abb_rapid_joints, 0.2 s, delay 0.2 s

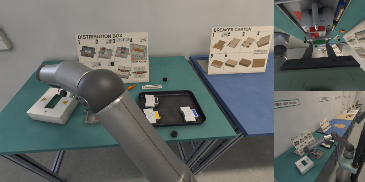R joints -48 40 0 73 -35 109 141, 450 282 111, 0 -81 -58, 100 -1 1, 44. Torso joints 381. Base. Camera 15 144 547, 72 -5 -69, -7 -100 0
MoveAbsJ [-48.1,39.9,0.4,73.3,-34.8,109.3,140.6], vmax, fine, tool0;
g_MoveTo 44.2;
Set_torso [381.5];
Set_base [0.0,0.0,0.0];

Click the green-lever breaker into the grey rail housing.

MoveAbsJ [-48.3,41.2,0.4,74.0,-34.2,107.6,141.9], vmax, fine, tool0;
g_MoveTo 34.4;
